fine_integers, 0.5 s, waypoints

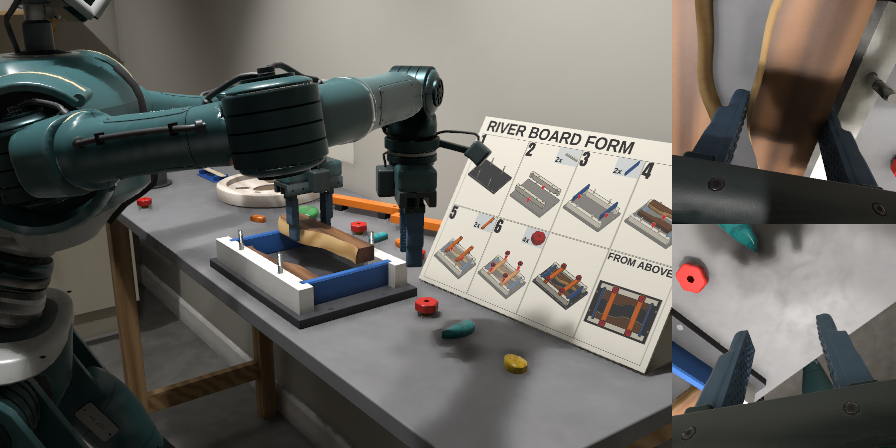R 492 -187 141, 0 0 -100, -16 -99 0, 50. L 409 136 78, 0 0 -100, 92 38 0, 54. Base. Camera 223 -1056 456, 18 94 -29, 98 -20 -2
49243,-18705,14132,31301,-2489,-33,5046,40941,13642,7795,-17444,-26109,-21,5366,0,0,0

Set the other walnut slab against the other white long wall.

49221,-18737,14176,31302,-2491,-30,5046,40633,13673,7438,-17456,-26118,-19,4370,-23,-28,0
